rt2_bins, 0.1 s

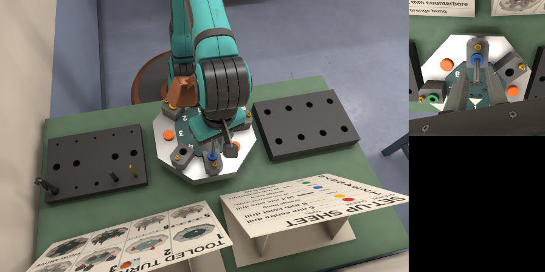R 617 83 196, 0 0 -100, 43 -90 0, 26. Camera 905 34 777, -47 4 -88, 3 100 3

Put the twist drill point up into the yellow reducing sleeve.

0 128 128 134 128 128 128 195
